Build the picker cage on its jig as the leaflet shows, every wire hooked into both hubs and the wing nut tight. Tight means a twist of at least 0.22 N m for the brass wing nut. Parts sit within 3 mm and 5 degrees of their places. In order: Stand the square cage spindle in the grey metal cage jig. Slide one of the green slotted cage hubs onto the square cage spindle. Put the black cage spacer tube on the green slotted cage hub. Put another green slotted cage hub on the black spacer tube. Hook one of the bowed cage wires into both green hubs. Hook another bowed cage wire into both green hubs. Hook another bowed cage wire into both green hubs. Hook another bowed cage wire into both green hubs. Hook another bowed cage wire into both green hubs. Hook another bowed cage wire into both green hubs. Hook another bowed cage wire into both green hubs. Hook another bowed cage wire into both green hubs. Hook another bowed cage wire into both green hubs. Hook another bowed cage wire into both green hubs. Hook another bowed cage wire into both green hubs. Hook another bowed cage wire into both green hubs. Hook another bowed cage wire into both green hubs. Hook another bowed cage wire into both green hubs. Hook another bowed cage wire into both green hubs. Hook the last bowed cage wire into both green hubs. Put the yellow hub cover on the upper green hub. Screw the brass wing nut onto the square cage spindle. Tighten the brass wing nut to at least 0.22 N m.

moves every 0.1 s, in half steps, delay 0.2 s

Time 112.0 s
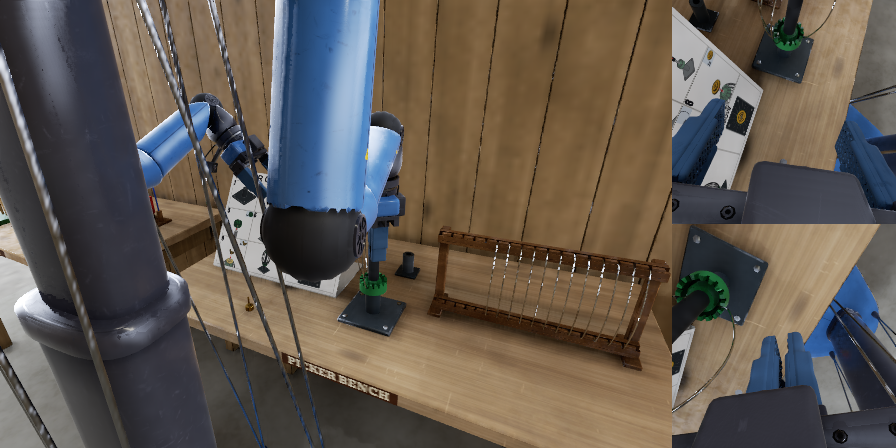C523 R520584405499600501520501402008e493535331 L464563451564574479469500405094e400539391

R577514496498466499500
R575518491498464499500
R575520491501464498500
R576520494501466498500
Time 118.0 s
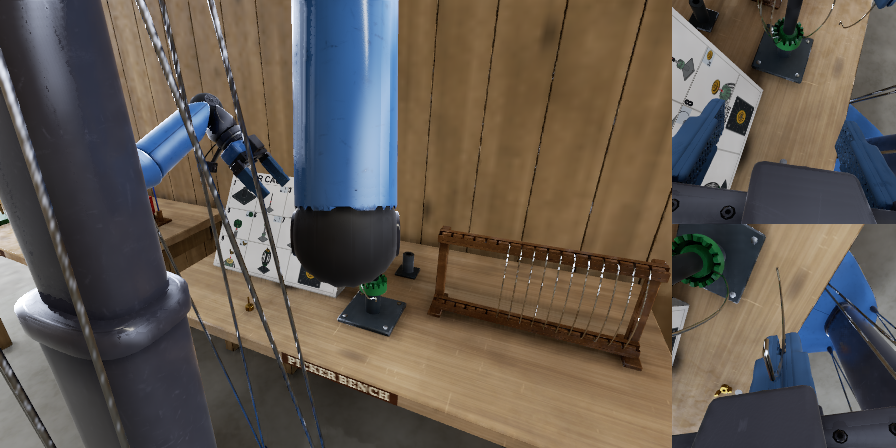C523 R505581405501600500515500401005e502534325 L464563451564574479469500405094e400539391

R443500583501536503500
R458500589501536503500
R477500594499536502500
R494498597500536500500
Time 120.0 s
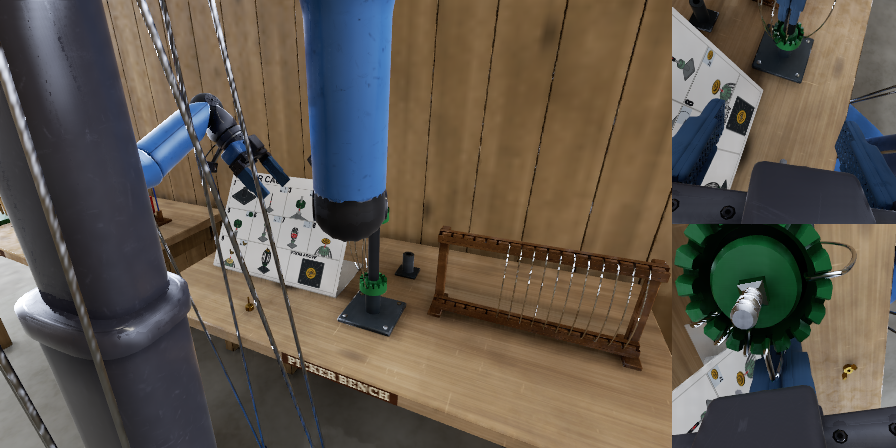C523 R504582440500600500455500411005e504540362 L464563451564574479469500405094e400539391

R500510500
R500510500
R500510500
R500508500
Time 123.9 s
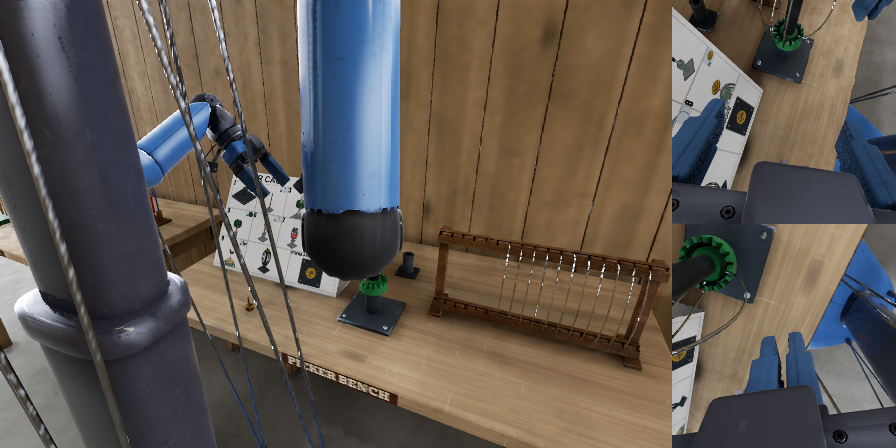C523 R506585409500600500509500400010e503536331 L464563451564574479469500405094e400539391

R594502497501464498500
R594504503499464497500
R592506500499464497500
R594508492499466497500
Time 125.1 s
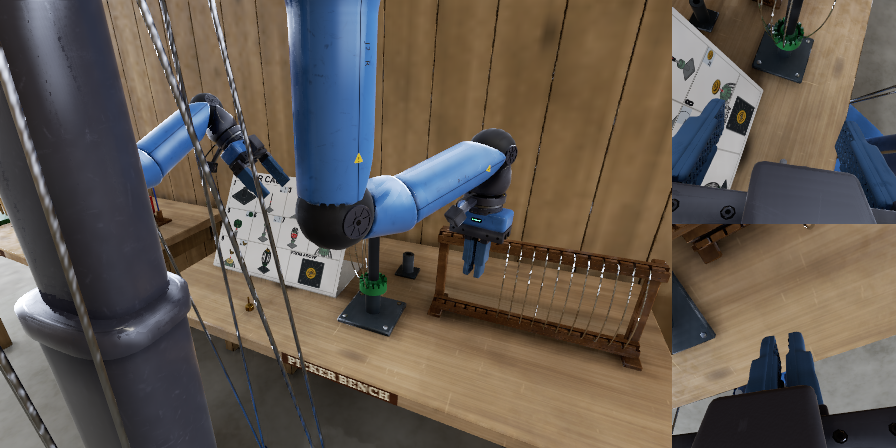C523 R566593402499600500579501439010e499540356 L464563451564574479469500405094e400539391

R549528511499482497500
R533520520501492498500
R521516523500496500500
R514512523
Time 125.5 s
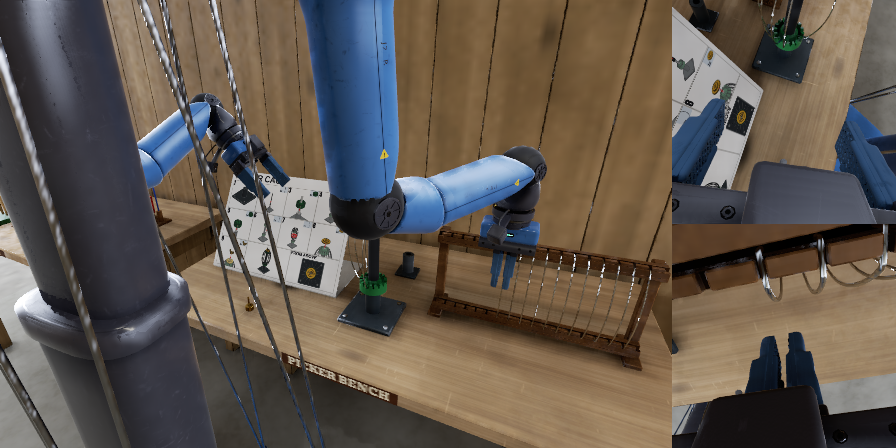C523 R579600404500600500589500454010e509540363 L464563451564574479469500405094e400539391

R510508519
R509506514
R506504511
R506502511
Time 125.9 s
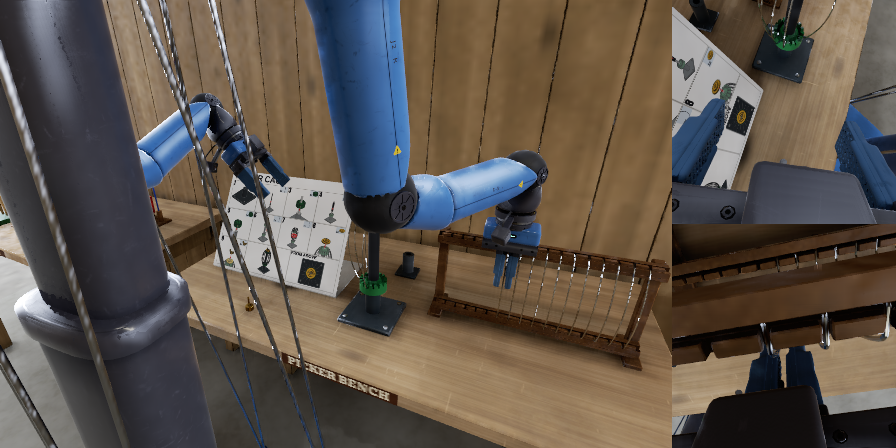C523 R582603408500600500589500455010e514539366 L464563451564574479469500405094e400539391

R505502509
hold
hold
hold
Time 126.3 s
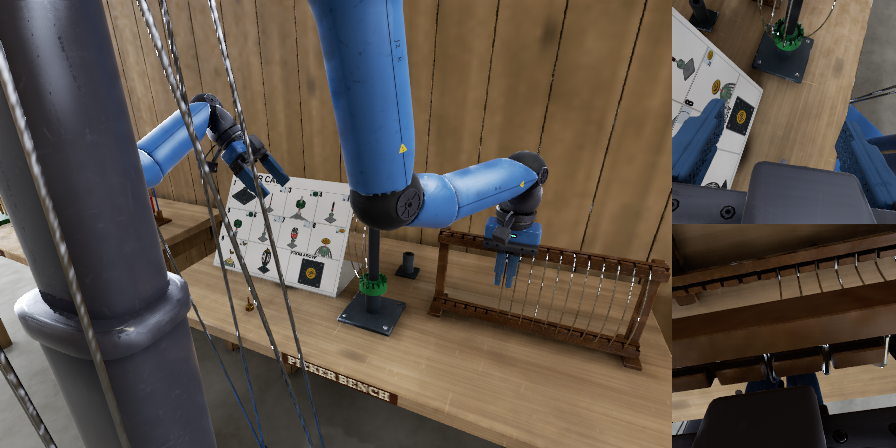C523 R583603410500600500589500455010e516539367 L464563451564574479469500405094e400539391

hold
R497500501500500500490
hold
R497500501
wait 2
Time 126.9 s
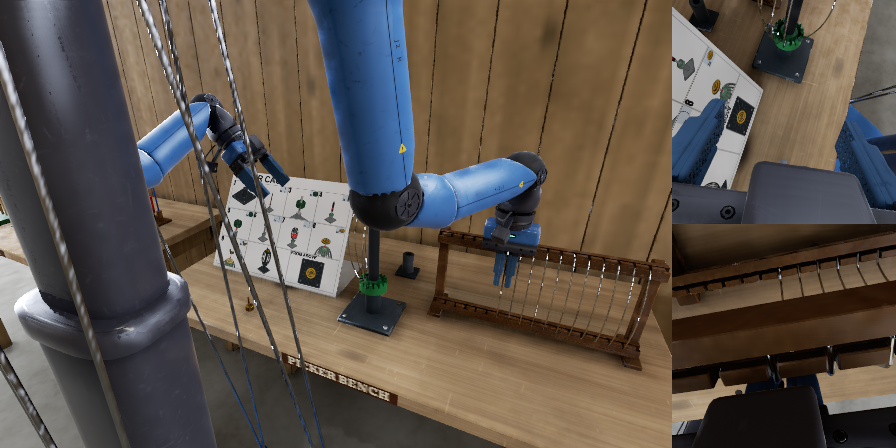C523 R583604411500600500589500455006e516539367 L464563451564574479469500405094e400539391

R500498500
R500492500
R500484500
R500480500
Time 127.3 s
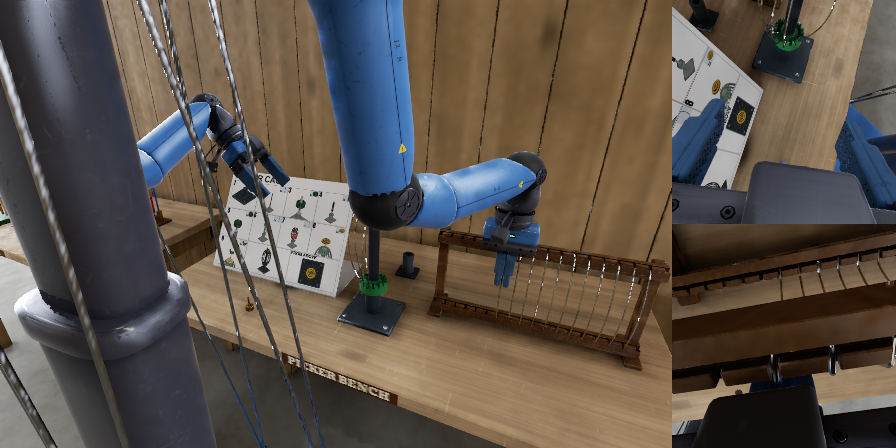C523 R582604411500600500589500455005e516539367 L464563451564574479469500405094e400539391

R500480500
R501482498
R500484496
R494486487
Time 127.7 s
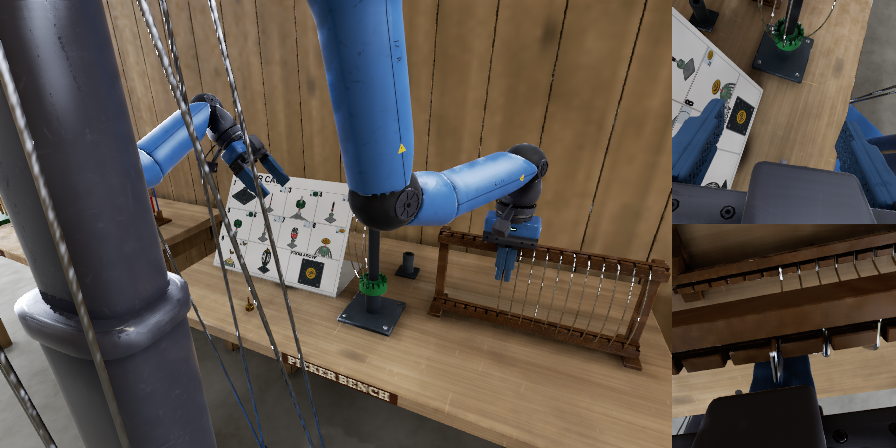C523 R582600411500600500589500455005e515539367 L464563451564574479469500405094e400539391

R488488476
R477488467500504500500
R460484460500508500500
R438476467500516500500
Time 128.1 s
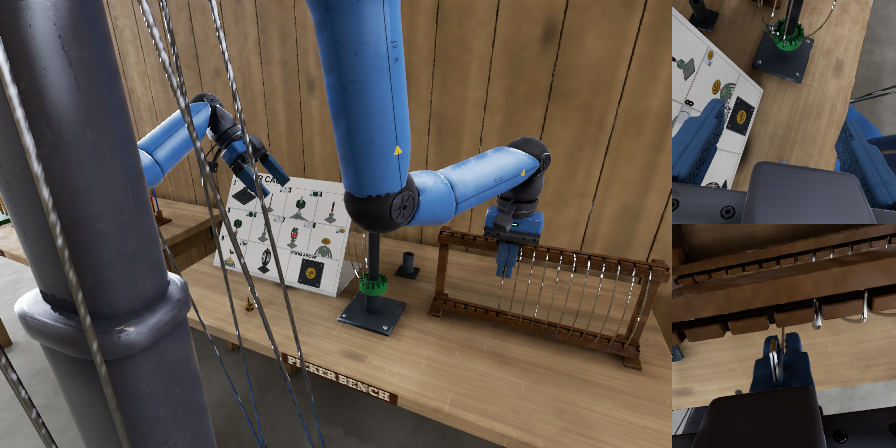C523 R581597408500600500589500455005e513540366 L464563451564574479469500405094e400539391

R421468477500524500500
R413464480500528500500
R409466481499530502500
R406472488499530502500
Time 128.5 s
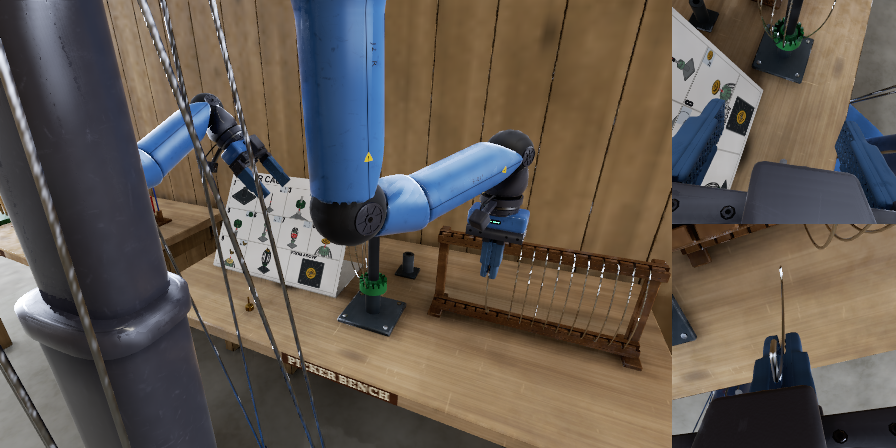C523 R568591401500600500583500445005e501540358 L464563451564574479469500405094e400539391

R401480499499530502500
R402484508500530500500
R403484511502530501500
R402486513501530503500
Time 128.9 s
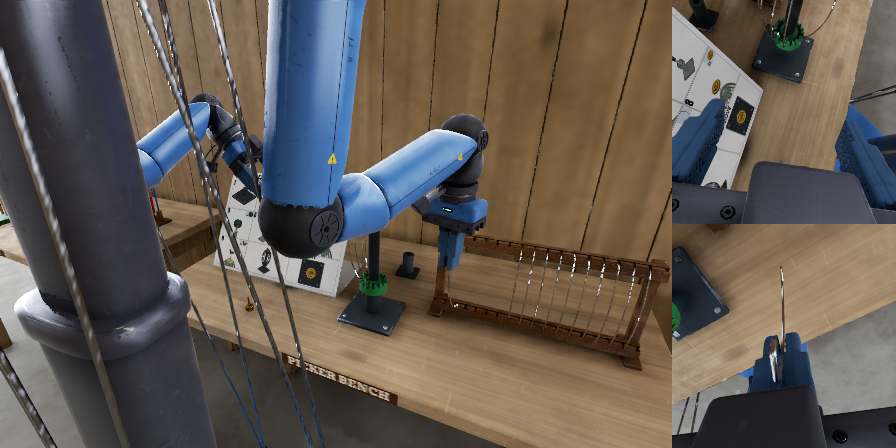C523 R547585398500600500568500427005e488538346 L464563451564574479469500405094e400539391

R402488513501530503500
R401492510501530503500
R399498511501530503500
R400504525501530503500
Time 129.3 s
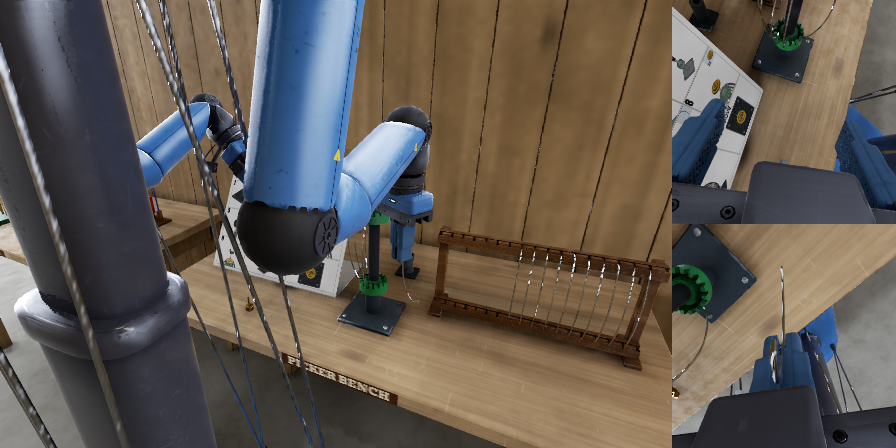C523 R526581400501600500550499413005e488534331 L464563451564574479469500405094e400539391

R406506540501530503500
R416504555499530502500
R423500568499530502500
R437498582499530502500
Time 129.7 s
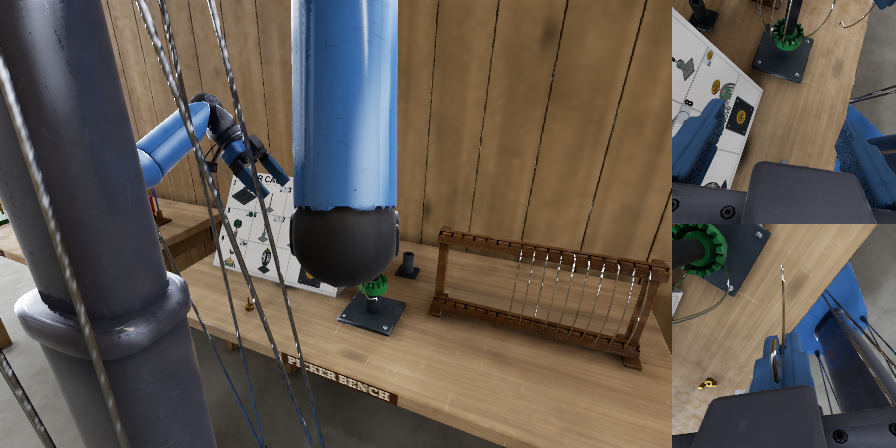C523 R504582405501600500529500404005e503534326 L464563451564574479469500405094e400539391

R452498593501530503500
R474500591502528501500
R498500581500524500500
R522500552500516500500
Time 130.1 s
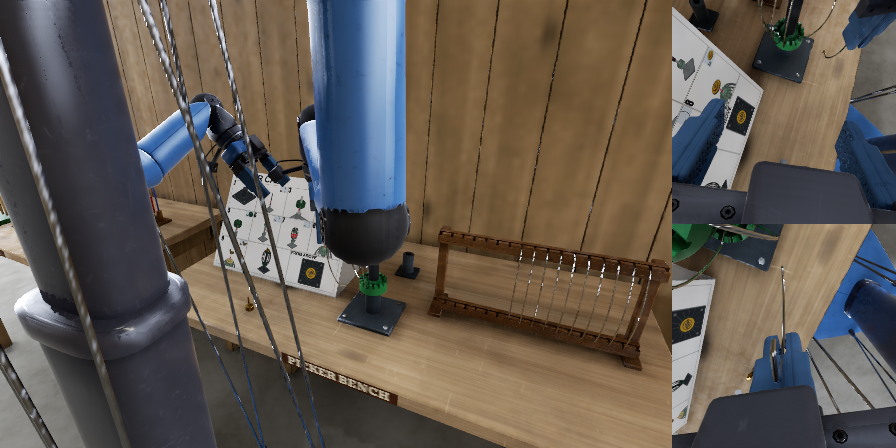C523 R491582422500600500506500400005e506539346 L464563451564574479469500405094e400539391

R541502521
R546500503502502501500
R540500497
R531500497501500498500
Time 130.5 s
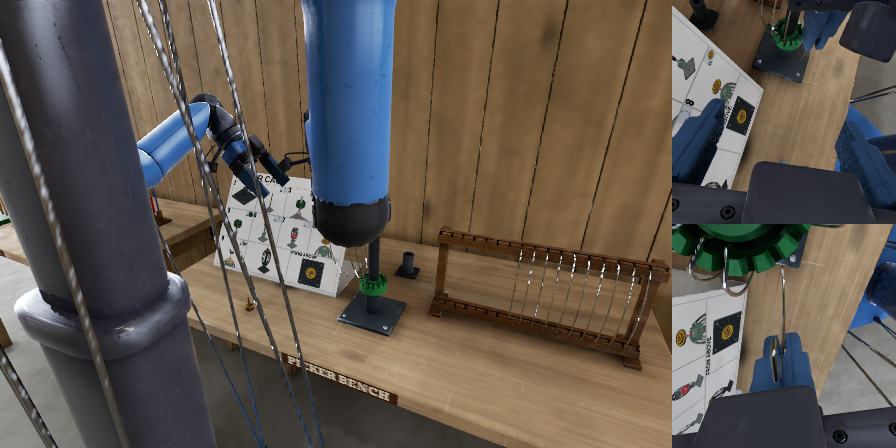C523 R494582435500600500493499400005e504540357 L464564452564574479469500405094e400539391

R524500499
R513500501
hold
hold
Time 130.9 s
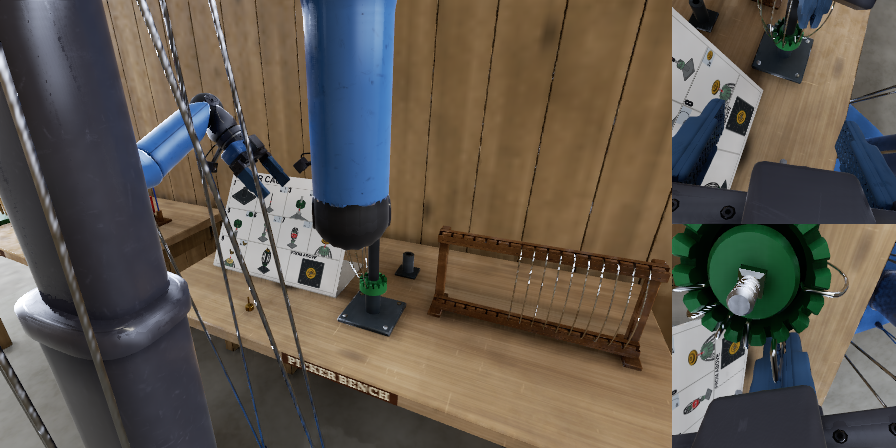C523 R502582434500600500493500400005e504540356 L464563451564574479469500405094e400539391

hold
R500502500
R499506502
R499508502
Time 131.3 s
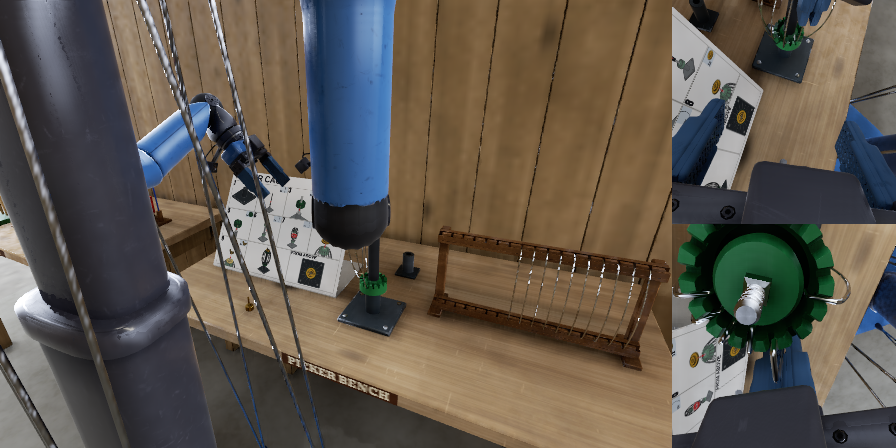C523 R502582434500600500493500400005e504540356 L464563451564574479469500405094e400539391

R499508502
R500510500
R500510500
R500508500
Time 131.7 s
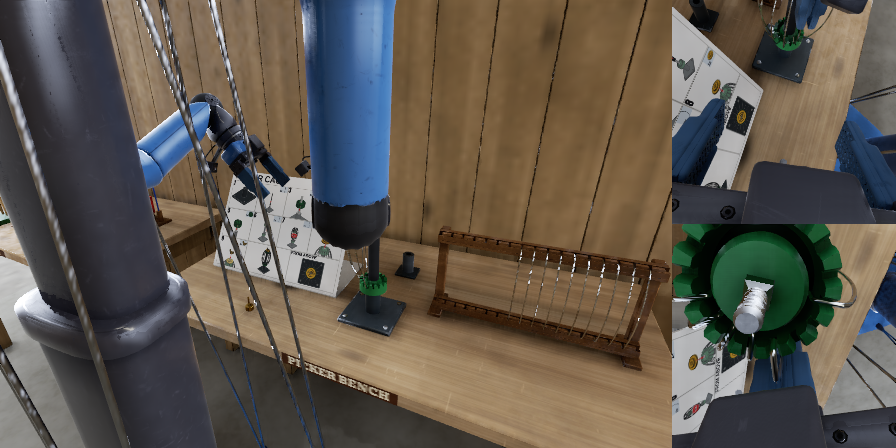C523 R502584435500600500493500400005e504540356 L464563451564574479469500405094e400539391

R500508500
R500508500
R500508500
R500510500
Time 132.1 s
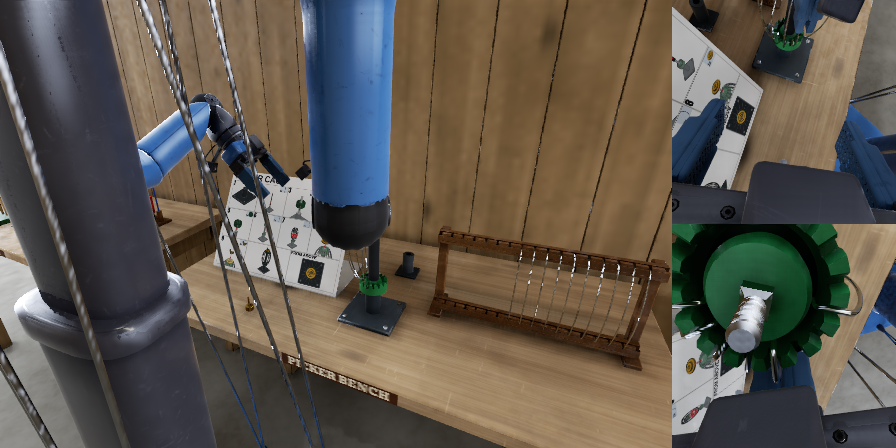C523 R502586435500600500493500400005e504540356 L464563451564574479469500405094e400539391

R501512498
R501514496
R503516497
hold
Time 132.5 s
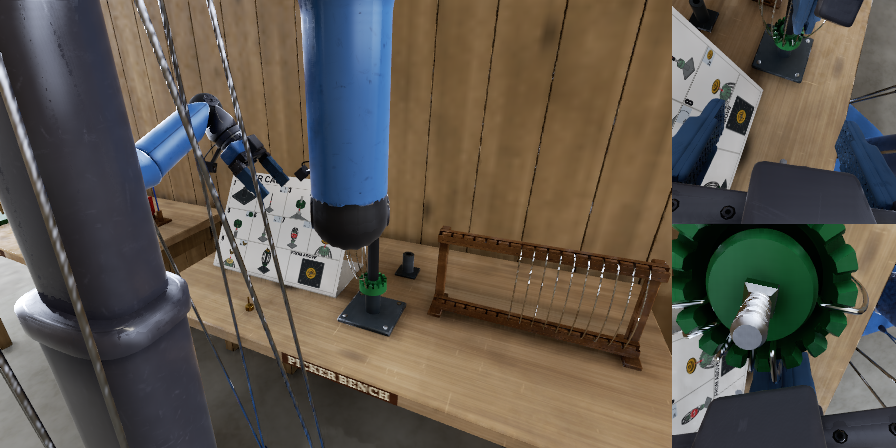C523 R502586435501600501493501400005e504540356 L464563451564574479469500405094e400539391

hold
R503510497
R503506497
R503500497
R501496496
R501492498
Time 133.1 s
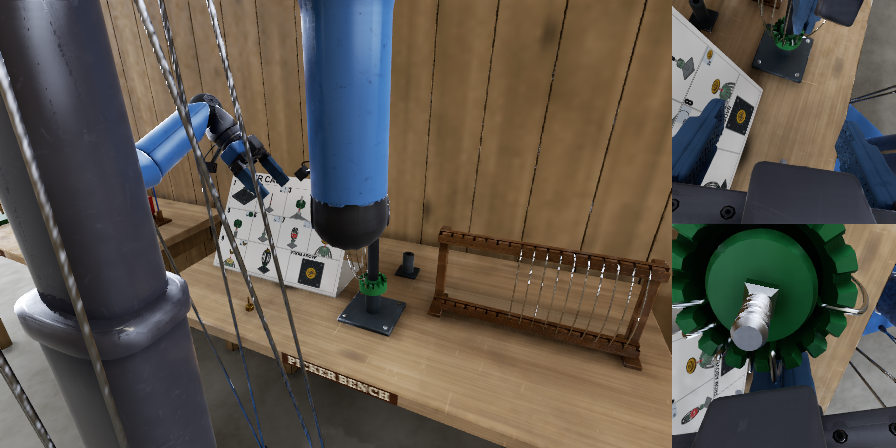C523 R502586435500600501493501400005e504540356 L464564451564574479469500405094e400539391

R500486500
R500486500
R500488500
R500488500
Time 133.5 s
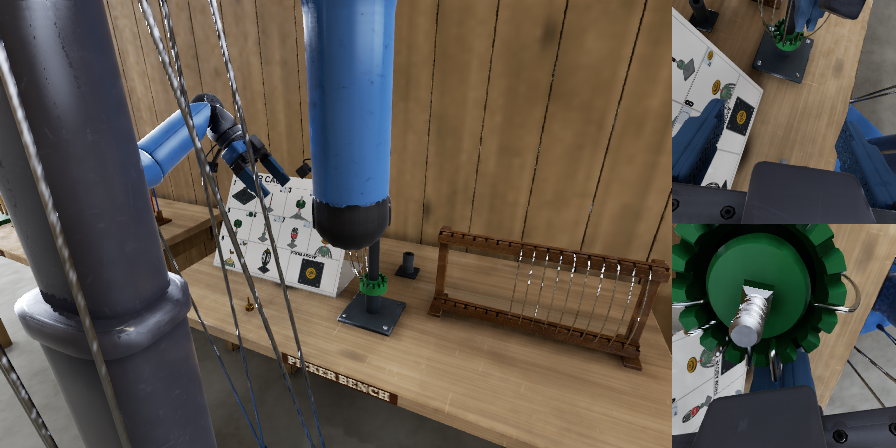C523 R502585435500600500493500400005e504540356 L464563451564574479469500405094e400539391

R500490500
hold
hold
hold
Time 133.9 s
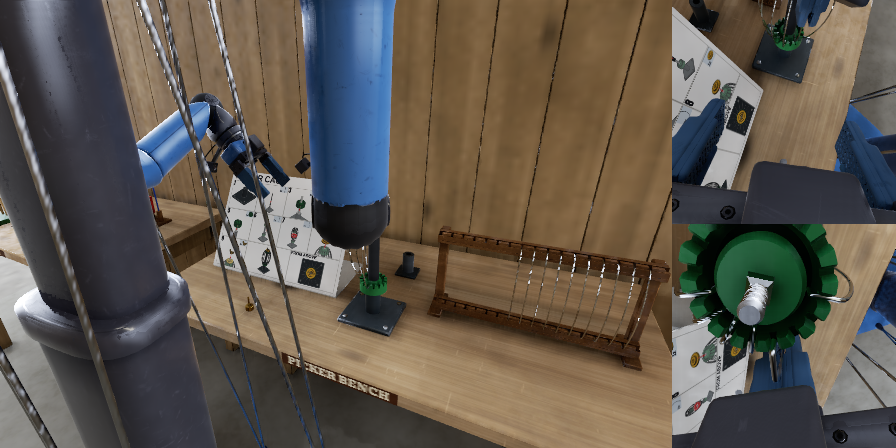C523 R502582435500600500493500400005e504540356 L464563451564574479469500405094e400539391

R498500499500496500500
R499500497503492499500
R499500497503490499500
R501498498503488499500
R501498498503490499500
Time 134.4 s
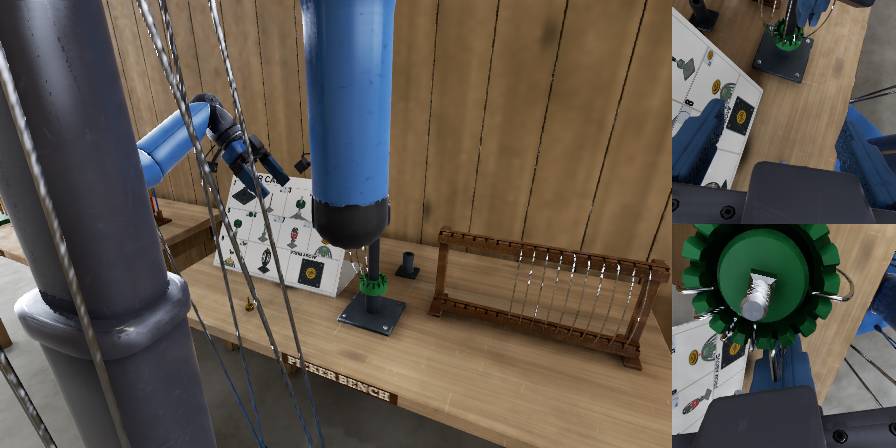C523 R502582434500600501496501400005e504540356 L464563451564574479469500405094e400539391

R499500497502494501500
R498502499502496501500
R500500500
hold
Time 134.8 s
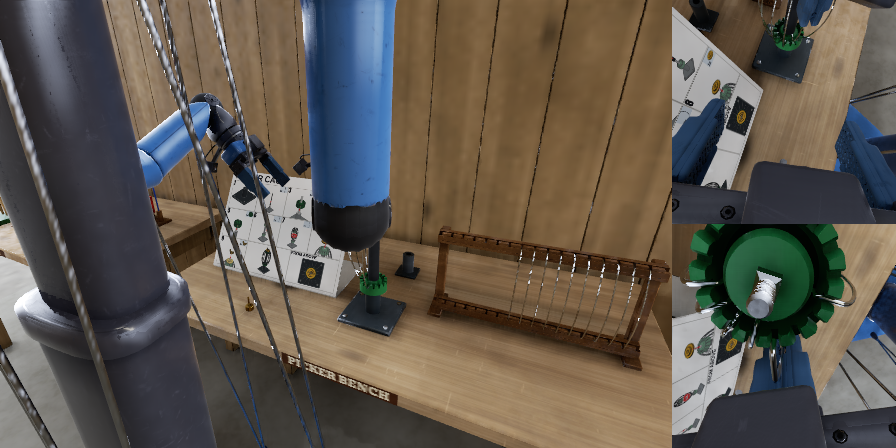C523 R502582434500600503503503400005e504540354 L464563451564574479469500405094e400539391

hold
R500504500
R500508500
R500510500
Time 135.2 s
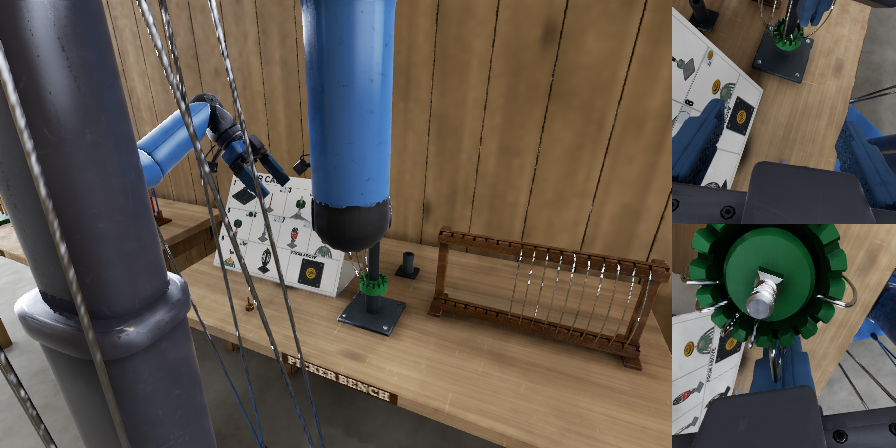C523 R502582434500600503504503400005e504540354 L464563451564574479469500405094e400539391

R500510500
R500510500
R501510498
R501512498
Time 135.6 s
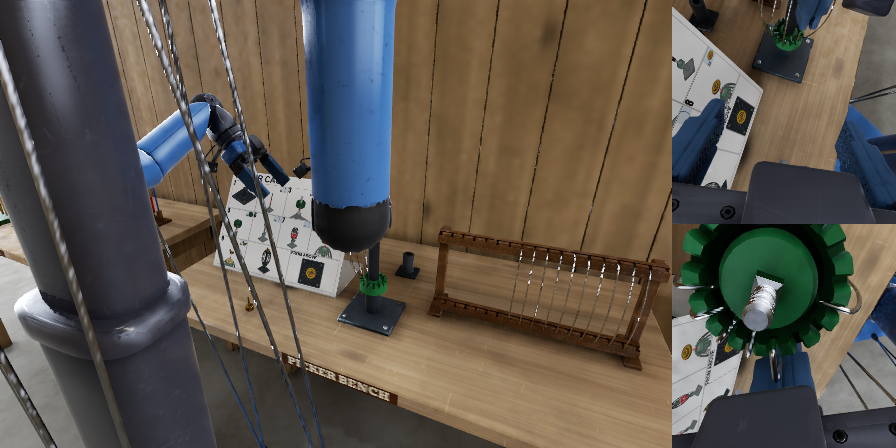C523 R502584434500600503504503400005e504540354 L464563451564574479469500405094e400539391

R500512500
R500508500
R500506500
R502506501
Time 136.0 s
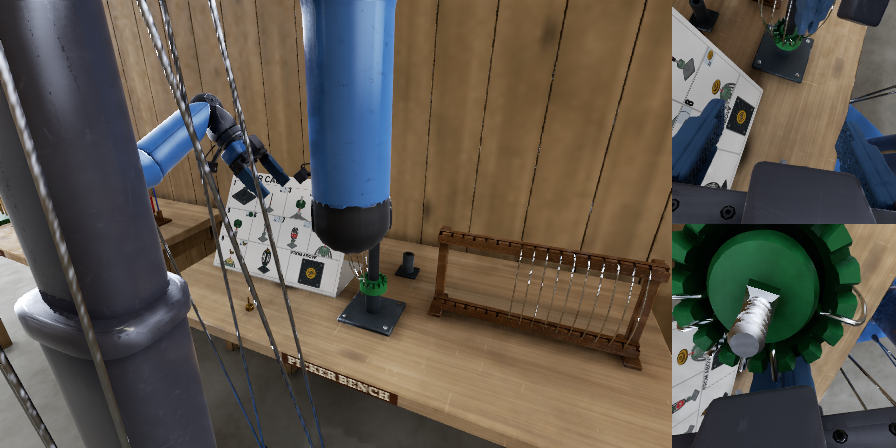C523 R502587434500600503504503400005e504540353 L464563451564574479469500405094e400539391

R502506501
hold
hold
R500502500500500500515
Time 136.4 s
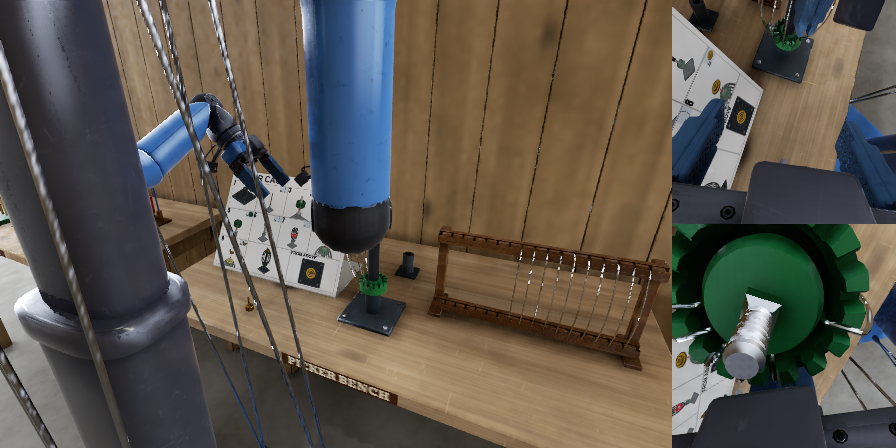C523 R502588434500600503504503400005e504540353 L464563451564574479469500405094e400539391

R500502500500500500505
hold
hold
hold
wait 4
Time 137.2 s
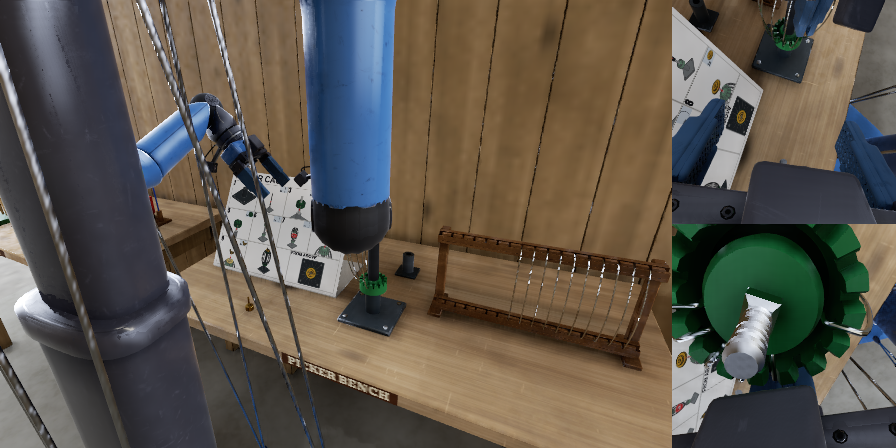C523 R502588434501600503504503400009e504540353 L464563451564574479469500405094e400539391

hold
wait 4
R496498500500502500500
R485494500497504501500
R476490501497506501500
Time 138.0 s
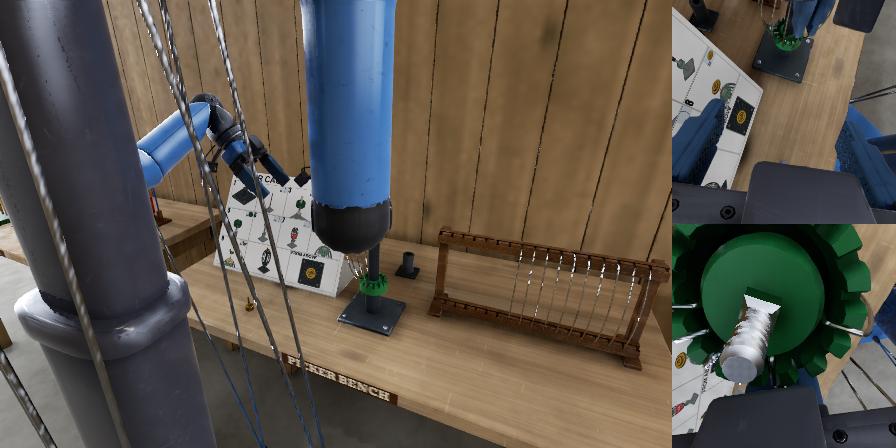C523 R502588434501600503503503400010e504540353 L464563451564574479469500405094e400539391

R473490502498508499500
R470488499497510501500
R468486498497508501500
R474488483497502501500
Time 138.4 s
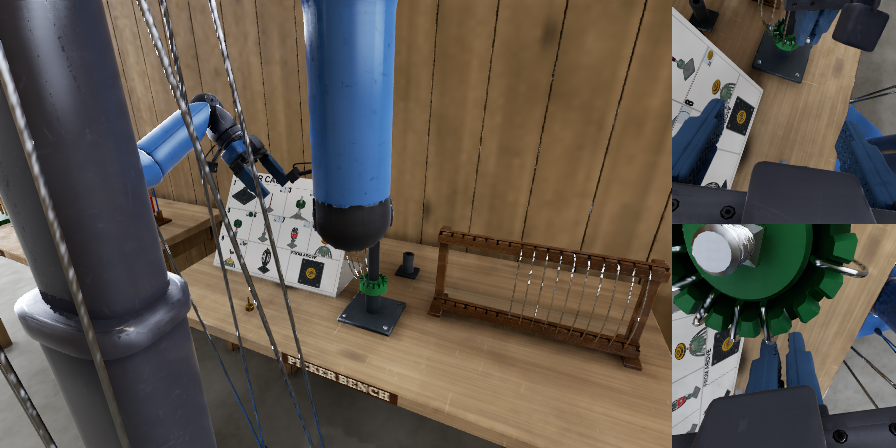C523 R497586434501600501498501400010e504540355 L464563451564574479469500405094e400539391

R489492457497492501500
R507496434500482500500
R523498421500476500500
R540500421500472500500
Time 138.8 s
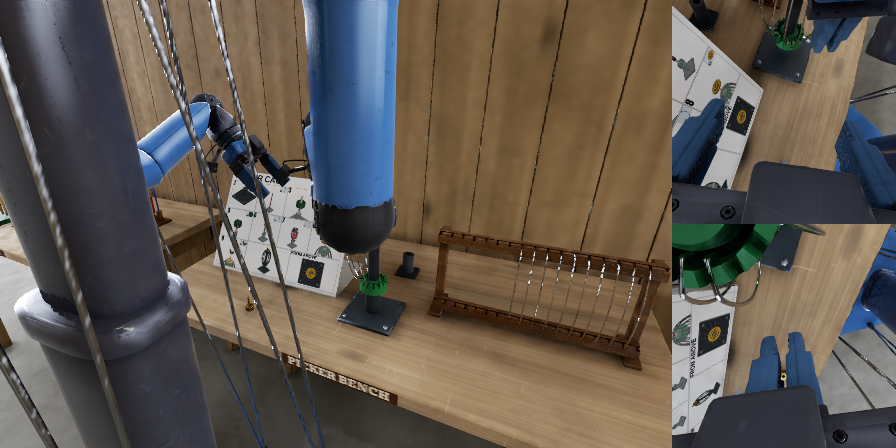C523 R493584428500600500500500400010e505540352 L464564452564574479469500405094e400539391

R557500428500470500500
R571498440500470500500
R582498455500472500500
R588500473498472499500
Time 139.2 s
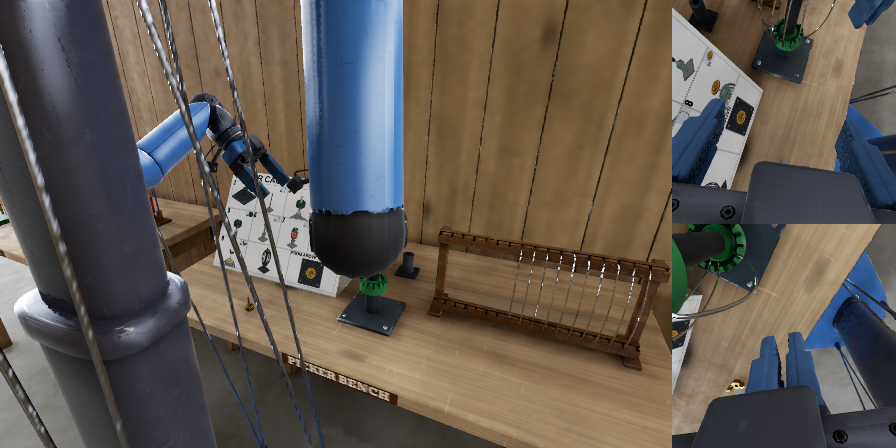C523 R504584411500600500522500402010e505537334 L464563451564574479469500405094e400539391

R592504491499470497500
R597506500499470497500
R600510499499472497500
R601512495499472497500
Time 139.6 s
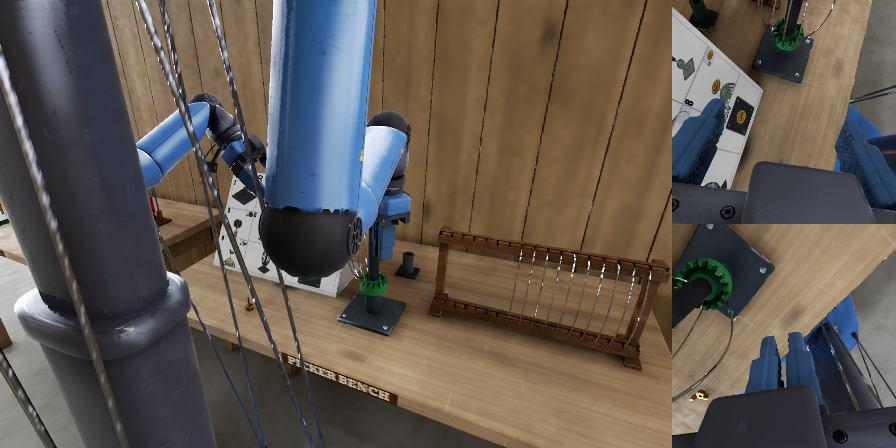C523 R523584406499600501543501410010e493535332 L464563451564574479469500405094e400539391

R600514488499470497500
R600516486501470498500
R600516486501472498500
R598518487499472497500
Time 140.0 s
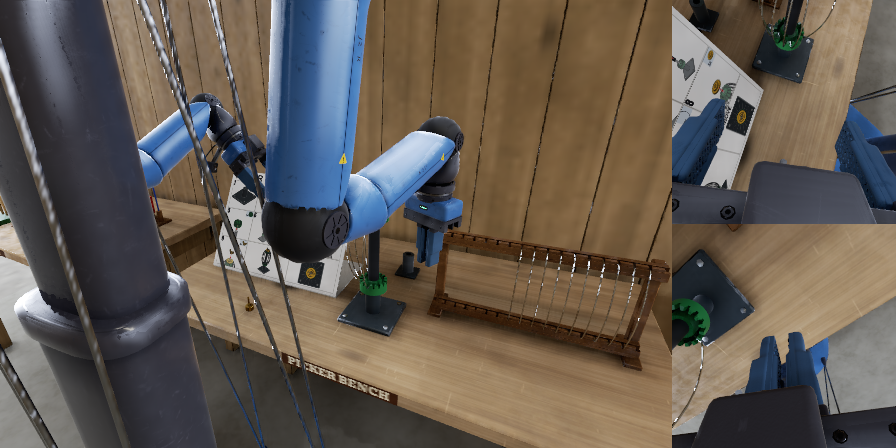C523 R545587404499600500562501422010e490538345 L464563451564574479469500405094e400539391

R594524490499470497500
R594530490498470499500
R590532491498472499500
R582530494499474497500
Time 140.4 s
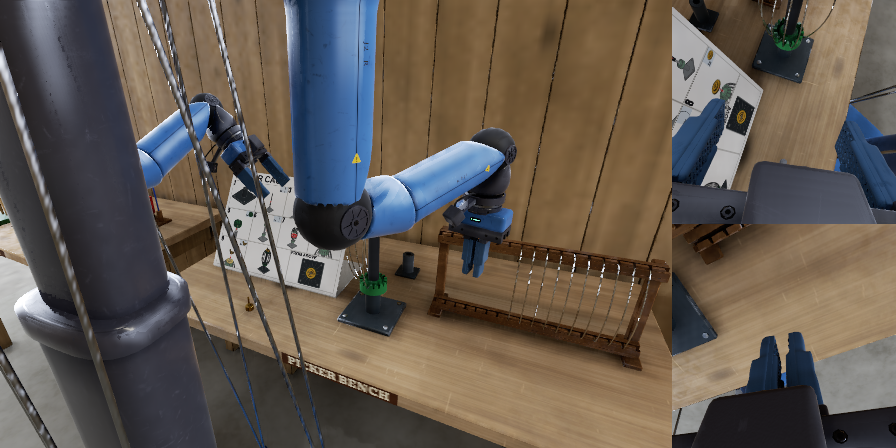C523 R565592402499600501578501438010e498540356 L464563451564574479469500405094e400539391

R572528499499478497500
R553524506501486498500
R534518518501494498500
R519514523
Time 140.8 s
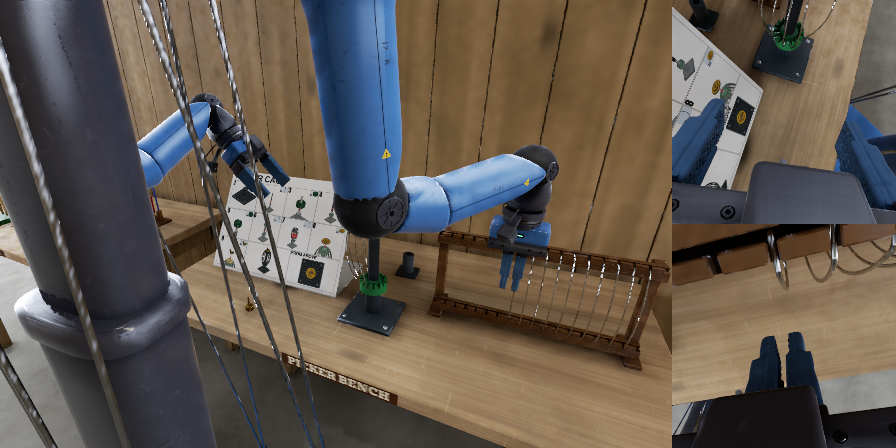C523 R582599401499600500588501453010e510540363 L464563451564574479469500405094e400539391

R513512522
R508508518500500500500
R507504516
R506504513
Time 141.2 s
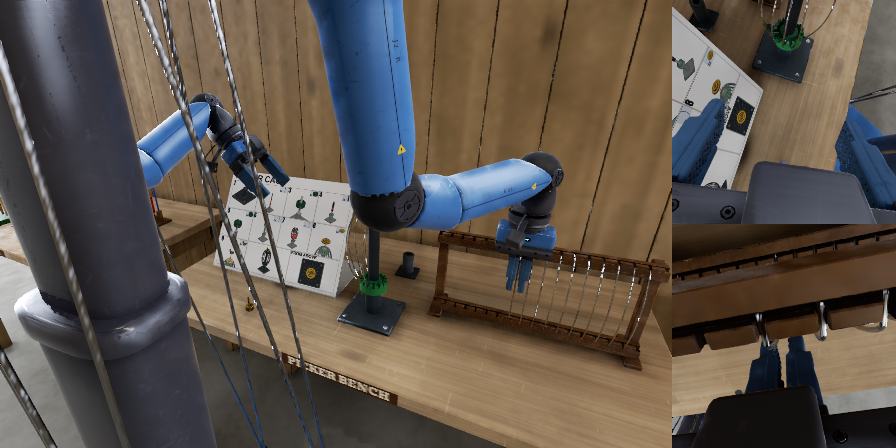C523 R586603405500600500589500454010e516539366 L464563451564574479469500405094e400539391

R507504509
R506502507
hold
hold
